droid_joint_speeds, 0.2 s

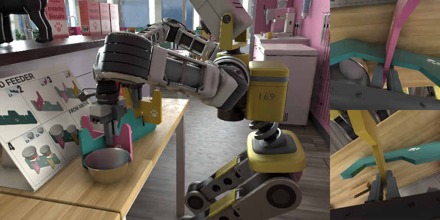R joints 117 10 -103 98 -64 79 -81, 369 28 120, -1 0 -100, 28 96 0, 9. L joints 124 52 -125 118 -74 75 41, 381 223 65, -1 1 -100, -28 -96 0, 9. Torso joints 230. Base. Camera 17 911 408, 26 -92 -31, -96 -26 -2

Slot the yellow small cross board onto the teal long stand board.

[-0.07, -0.01, -0.05, 0.04, -0.08, -0.08, 0.04, 1.00, 0.00, 0.00, 0.00, 0.00, 0.00, 0.00, 0.00, 1.00, 0.000, 0.000, 0.000, 0.00]
